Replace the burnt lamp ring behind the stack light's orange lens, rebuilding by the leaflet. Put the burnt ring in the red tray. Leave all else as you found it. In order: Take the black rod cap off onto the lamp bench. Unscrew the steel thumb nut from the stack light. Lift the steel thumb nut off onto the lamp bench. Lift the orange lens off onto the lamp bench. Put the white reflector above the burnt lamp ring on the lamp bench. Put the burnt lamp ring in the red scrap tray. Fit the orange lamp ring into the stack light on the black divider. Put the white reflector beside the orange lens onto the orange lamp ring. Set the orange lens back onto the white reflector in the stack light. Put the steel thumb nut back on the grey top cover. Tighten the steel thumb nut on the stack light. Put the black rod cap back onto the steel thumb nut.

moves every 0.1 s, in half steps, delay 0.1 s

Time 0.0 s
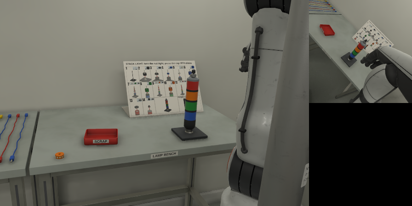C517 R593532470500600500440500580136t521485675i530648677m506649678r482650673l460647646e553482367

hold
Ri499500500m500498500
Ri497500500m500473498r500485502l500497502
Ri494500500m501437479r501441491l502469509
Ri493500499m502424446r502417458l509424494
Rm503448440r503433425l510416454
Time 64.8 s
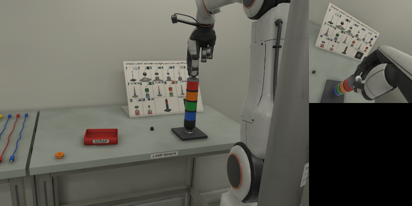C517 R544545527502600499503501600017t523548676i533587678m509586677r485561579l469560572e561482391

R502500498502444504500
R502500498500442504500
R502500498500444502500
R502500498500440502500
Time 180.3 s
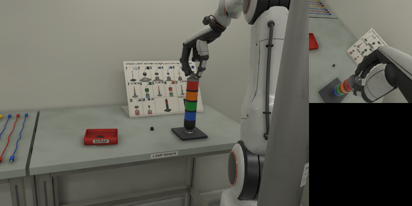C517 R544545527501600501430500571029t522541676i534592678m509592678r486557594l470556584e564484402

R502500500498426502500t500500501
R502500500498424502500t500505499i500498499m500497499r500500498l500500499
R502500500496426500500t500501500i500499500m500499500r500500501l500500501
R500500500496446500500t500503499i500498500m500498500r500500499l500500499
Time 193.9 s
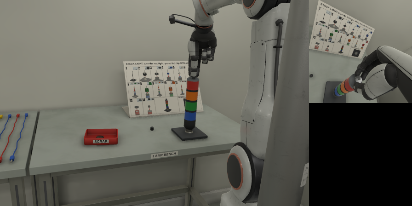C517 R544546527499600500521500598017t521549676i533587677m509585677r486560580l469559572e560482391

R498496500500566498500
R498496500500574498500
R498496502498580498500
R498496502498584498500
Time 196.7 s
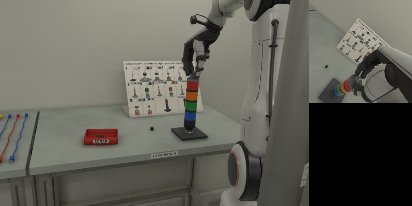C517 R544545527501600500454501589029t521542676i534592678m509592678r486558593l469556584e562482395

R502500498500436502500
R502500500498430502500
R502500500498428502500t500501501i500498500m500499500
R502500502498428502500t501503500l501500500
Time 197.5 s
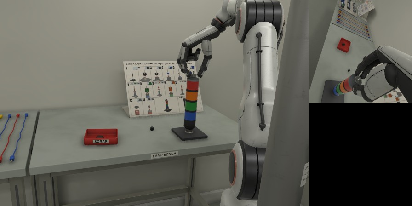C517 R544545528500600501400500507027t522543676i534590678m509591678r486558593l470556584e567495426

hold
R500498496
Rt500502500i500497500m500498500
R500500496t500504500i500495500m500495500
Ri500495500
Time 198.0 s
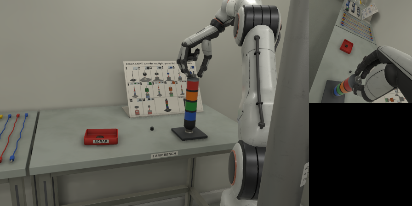C517 R544545528500600500400500505026t522543676i534590678m509590678r486558593l470556584e568497430

Rt500504500i500499500m500495500
R502498498500504500500t500499500i500498500m501500500
R502498496500532500500t500504499i499496499m500498499r500500499l500500499
R502498496500560500500t501510497i499493498m500496498r500500496l500500496
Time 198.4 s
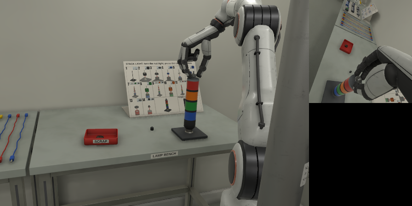C517 R544546528500600500400500506020t522546677i534587679m509586678r486558593l470556584e568497429

R500498494502572500500t501513496i499493497m499494497l501500496
R500498496502576500500r500500496l501501496
R500496496504576500500t502512497i499493498m500494498r500500496l501501496
R500496496504572500500r500500496
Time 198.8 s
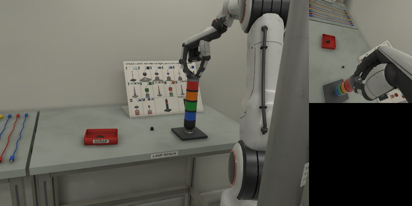C517 R544546527500600498415501553017t521548676i534585678m508585677r486557589l470556580e566488413

R498496496504566500500r499501496l500501497
R498496496504562498500r499501496l500501497
R498496496504558498500
R498496496504558498500t503512497r500501497l500501497
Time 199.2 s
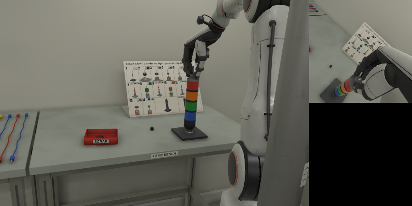C517 R544546527499600498452501588016t521548676i534585678m509585677r486558584l470558576e563483398

R498496498502558498500
R498496498500556498500i498492498r500502498l500501498
R498498498500556498500
R498498498502556498500
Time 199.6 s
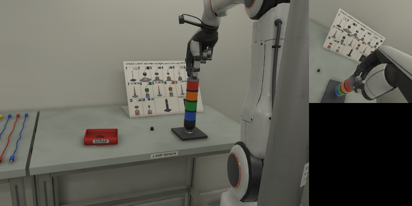C517 R544546527499600499494501600016t521548676i534585678m509586677r486559581l469559573e561482391

R498496498502562498500r499502499
R498496498500566498500
R498498500498568498500
R498498500498574498500
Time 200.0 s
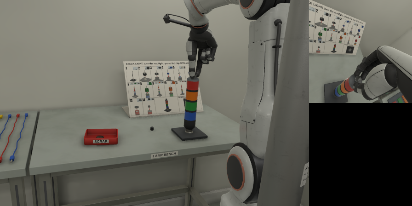C517 R543546527498600500540500592016t522548676i534586679m509586677r485561580l469559572e559482393

R498498500498580498500
R498498500498584498500
R498498502498580498500
R498498502498574498500
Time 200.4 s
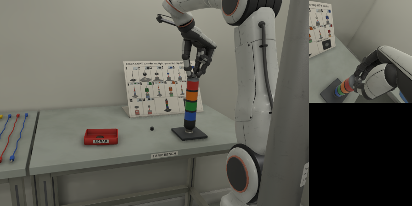C517 R543546527499600501584500554016t522548676i534585679m509585677r485561580l469559572e553486406

R498498500496568500500t502509498i499494498m500496499
R500498500496542500500t501503499i500498499m500499499
Rt500499500i500501500m500500499
R500498498498502500500t501499500i500502500m500501500
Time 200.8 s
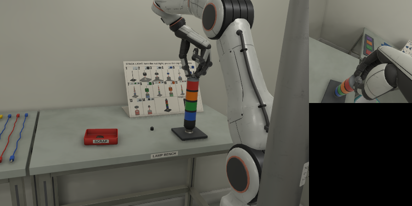C517 R543546527500600501599500510017t521547676i535585678m509586678r485561580l469559572e546494421

R500498498498496500500t501498500i500502500m500501500
R500498498500470500500t501498500i500502500m500502500
R500498496500442500500t500495500i499506500m500505500r500499502l500499502
R500496494502428500500t500496500m500506500r500500505
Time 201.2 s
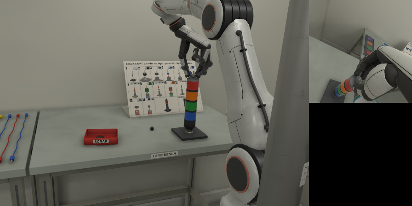C517 R543546528500600500598500519022t522545676i535588678m509588677r485561580l469559572e547492419

R502496496502422500500i499503500m500503500r500497508l501497507
R502496496502416500500r500499504l501499505
R502498496504416502500m500499500r501496506l502497505
R502496496504422502500r501497505l501498504
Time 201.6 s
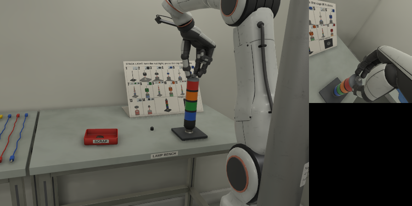C517 R543546527501600498571501570031t522541676i533593678m509593678r485559587l469556578e555485403

R502494496504428502500l501499504
R502496496504432502500r500500503
R504496496504438502500r499501502l500501502
R504496498504442504500l500501502
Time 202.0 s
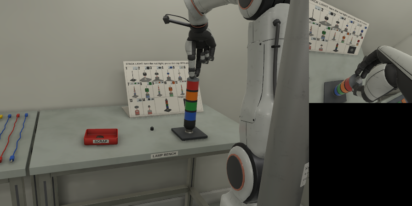C517 R543546527501600498522501598030t522541676i533592678m509592677r486556592l470555583e560482392

R502498498502444504500
R504498498502444502500
R502498500502444502500
R502500500500444502500
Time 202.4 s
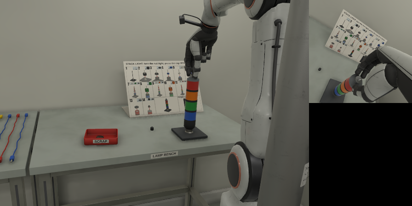C517 R544546527501600499479501598030t522541676i533592678m509592677r486557594l470556585e562482392

R502500500500442502500
R502500500500440502500
R502498500500436502500
R502498500498430502500
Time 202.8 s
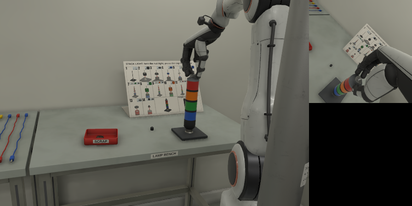C517 R544546527501600500439500579030t522541676i533592678m509592677r486557594l470556585e563484400

R502500500498428502500i500498499m500501500
R502500500498428502500t500504499i500497499m500499500r500500499l501500499
R500500500496426502500t500501500i500499500r501500500l501500500
R500500500496432502500t500504500i500498500r500500499l500500499
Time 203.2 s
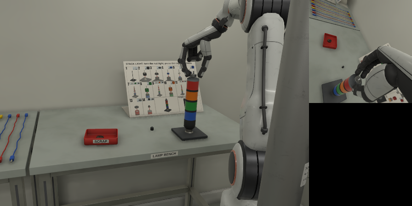C517 R544545527501600501407500536029t522542676i533591678m509592677r486557593l470556584e566490417

R500502500496460502500t500508498i500496499m500497499r500501496l500500497
R500500498t500499500i501500500m500501500r500500501l500500501
Ri500502501m500500501r500500502
hold
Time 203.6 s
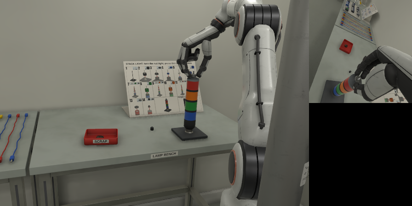C517 R544546528500600500400500505022t522546675i534588677m509590677r486557591l470556583e568497429

Rt500501501i500497500m500498500
Rt500504501i500494500m500495500
Ri500494500m500495500
R500498498500498498500t500505500i500499500m500495500
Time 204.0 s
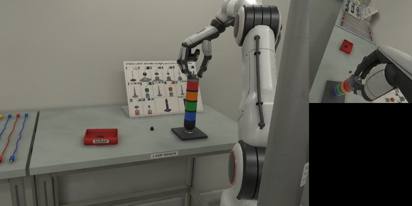C517 R544546528500600500400500505024t522543677i534588678m509590678r486557594l470556585e568497430

R500500498500506498500t500503499i499497499m500499499r500500499l501500499
R500500496500530500500t500507497i499495498m500498498r500500496l501500497
R502498496500554500500t500510497i499494498m500497498l501500496
R500498496502564500500t501511497i499494498r500500496l501501496
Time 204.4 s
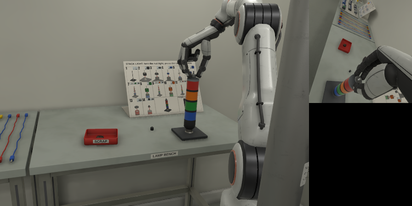C517 R544546528500600499401500514018t521547677i534586678m509586677r486557592l470556584e567495427

R500498496502566500500t503511497i499494498m500495498r500500496l501501496
R500496496504566500500t503512496i499494498r500500496l501501496
R500496496504566500500r500501496l500501497
R498496496504564500500t503512497r500501496l500501497
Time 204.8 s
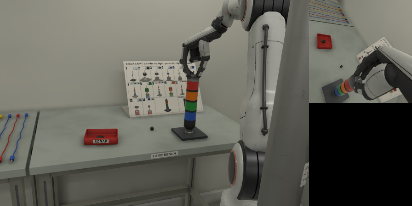C517 R544546527500600498420501560017t520548676i534585678m509586677r486557587l470557578e565487410

R498496496504564498500
R498496496504564498500t504512497r499501496l500501497
R498496496502560498500
R498496498502558498500
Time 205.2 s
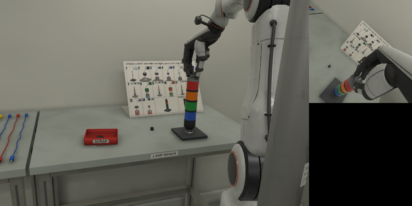C517 R544546527499600499457501590016t520548676i534585678m509586677r486558582l470558575e563483397

R498496498502558498500i498493498m499495498r500502498l500501499
R498496498502558498500
R498498498500558498500
R498496498500560498500
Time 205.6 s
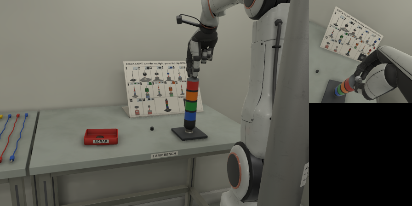C517 R544546527499600499500501600016t520548676i534585678m509586677r486560580l469559573e561482391

R498496500500562498500
R498496500500564498500
R498496500500566498500t507511497r499501499
R498496500500554498500
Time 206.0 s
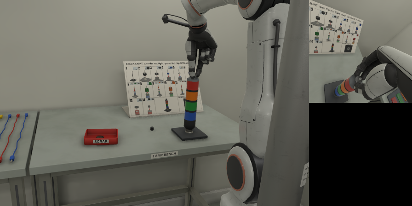C517 R543546527498600500539501592016t519548676i534585678m508586677r486560580l469560573e559482394

R500498500498528498500
R502498498
hold
R502498498500500498500
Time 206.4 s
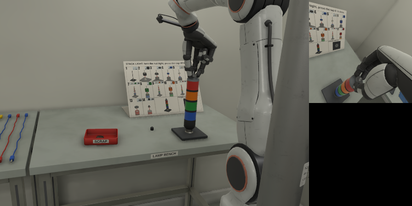C517 R543546527499600500565500576016t522548676i534584678m508587677r485561579l469560573e556483399

hold
hold
Rt502506498i499497499m500496499
Rt500501500i500499500m500499500
Rt500499500i500501500m500501500
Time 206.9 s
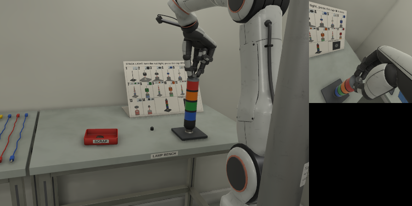C517 R543546527500600500565500576017t522548676i534584678m508587677r485561579l469560573e556484399

R502498496t500499500i500502500m500502500
Rt500498500i500502500m500503500
Rt500498500i500502500m500503500
Rt500495500i500507500m500504500r500498503l500499502
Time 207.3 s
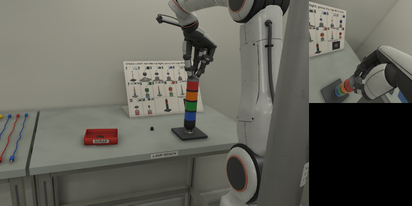C517 R543546527500600500565500576021t521546676i534587678m509589678r485561579l469560573e556483399

Ri500506500m500502500r500497509l501497507
Rr500500507l501498504
Rt500498500r500499504l501498506
R502490498t500495500i500504500m500504500r500500503l501499506
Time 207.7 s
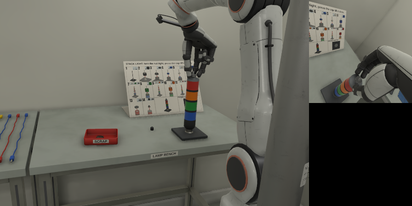C517 R543546527500600500565500576031t521541676i534593678m509593678r485558586l469557578e556483399

R502472498
R500456498r500500503
R500452498r500500503l501500501
R500462498m500501500r500500503
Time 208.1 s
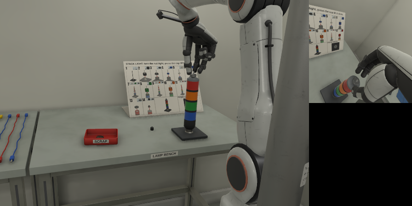C517 R543541527500600501565500576039t521536676i534597678m509596678r486558590l469556584e556484399

R502480498
Rr500499502
hold
hold
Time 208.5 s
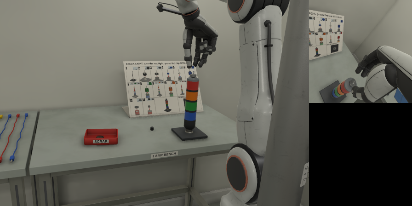C517 R543536527500600500565500576040t521536676i534597678m509597678r486557593l470556584e556484400

Rt500498501i499502501m500499500
Rt500489503i498513503m499488492
Rt500472503i495531503m498473472
Rt500459500i492539499m499471450
Rt500462496i490534495m502480444
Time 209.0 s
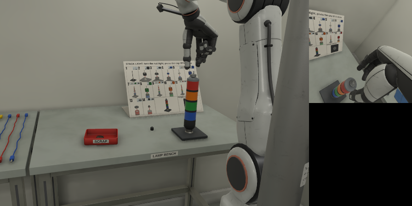C517 R543536527500600500565500576054t521523679i532614682m507581665r486557594l470556584e556484400

Rt501477495i493519495m502493466
Rm501497486
Rm500500493
Rt500499500
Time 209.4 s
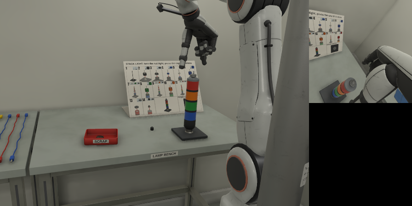C517 R543536527500600500565500576099t521484675i522648676m509561610r486557594l470556584e556484400

R492502500t500511502i500495502
R478506505t500517502i500490502
R455516510500498500500t500515501i500490501
R431528515500496500500t500510500i500489500
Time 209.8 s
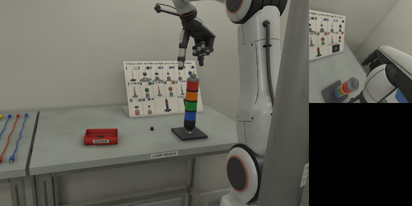C517 R540537528500600500565500576082t522498677i522640678m509562606r486557594l470556584e555484401

R415542518500494500500t500510500i500489500
R411554518502494500500t500512500i500488500
R417566518502494500500t500511500i500488500
R427576517502494500500t500509500i500488500
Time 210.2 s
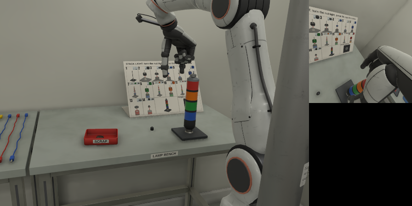C517 R521547532501600500562499578061t522512677i522625678m509562606r486557594l470556584e549487407

R437586513502494502500t500509500i500488500
R448592510502494502500t500509500i500488500
R458598508502494502500t500509500i500488500
R468602507502494502500t500509500i500488500
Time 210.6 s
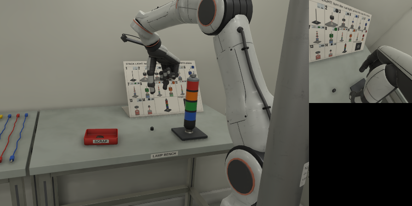C517 R508567535501600501558499581041t522523677i522609678m509562606r486557594l470556584e543491414

R478604505502494502500t500510500i500488500
R488602503502494502500t500510500i500488500
R494590500t500511500i500489500
R498566498502498500500t500511500i500494500
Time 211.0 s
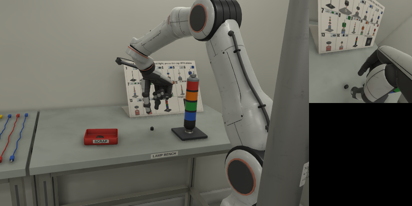C517 R503590536501600501555499584021t522535677i522594678m509562606r486557594l470556584e539494419

R502536498502498500500t500505500i500497500
R502512500t500501499i500497499
Rt499501500i499499500
hold
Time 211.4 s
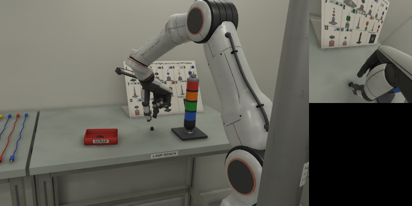C517 R503597536501600502554498584011t522542677i522588678m509562606r486557594l470556584e538496421

R502498498t500502500
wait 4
R502498500
hold
R502498500
Ri501500500
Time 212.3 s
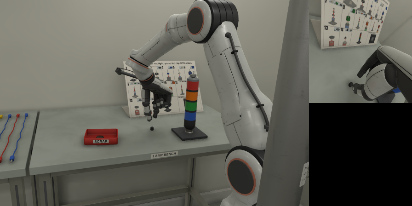C517 R503597536501600502554498584010t521545677i522589679m509562606r486557594l470556584e538496421

hold
R502500498
R502516498
R502534500i499500500
R502546500
R502546500
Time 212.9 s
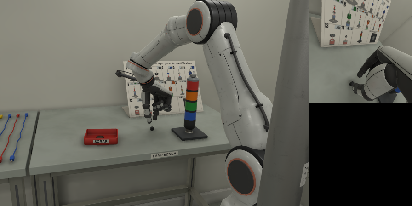C517 R503601536501600501554498584009t521545677i523589679m509562606r486557594l470556584e537497422

R502536498
R502524498
R502510498
hold
